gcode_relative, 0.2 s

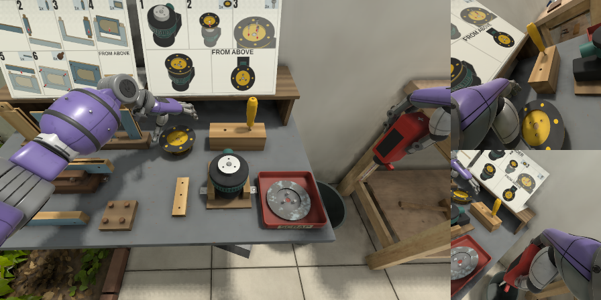R 415 -348 268, 0 0 -100, 98 21 0, 35, tips 16 21 124, 22 71 125, 5 72 125, -12 64 121. L 617 161 89, 1 -2 -100, -66 75 -2, 96, tips 15 30 112, 22 -123 113, 4 -124 114, -13 -124 110. Base. Head 0 50. Camera 140 0 562, 64 0 -77, 0 -100 0

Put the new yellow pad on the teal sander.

T1 G91 G1 X0.0 Y0.0 Z0.0 A0.0 B0.0 C0.0 S20.5
T2 G91 G1 X-0.5 Y0.2 Z-5.1 A-0.1 B0.2 C-0.1 S96.0
